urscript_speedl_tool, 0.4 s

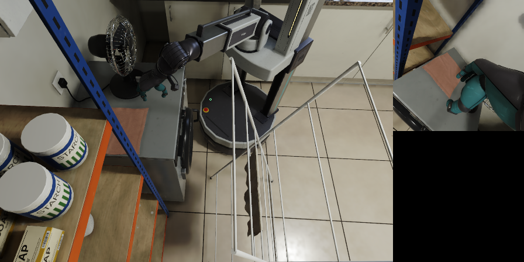R -183 787 601, 2 99 11, -99 3 -13, 60, tips 15 9 122, 21 84 123, 4 84 123, -12 85 120, -28 88 105. Camera 1911, -1 87 49, 100 2 0

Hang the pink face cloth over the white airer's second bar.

speedl(in_tool([-0.001, 0.146, 0.196, 0.00, 0.09, 0.30]), a=5)
rq_move(117)
set_thumb([0.000, 0.010, 0.000])
set_index([0.000, -0.012, 0.000])
set_middle([0.000, -0.011, 0.000])
set_ring([0.000, -0.012, 0.000])
set_little([0.000, -0.007, 0.002])
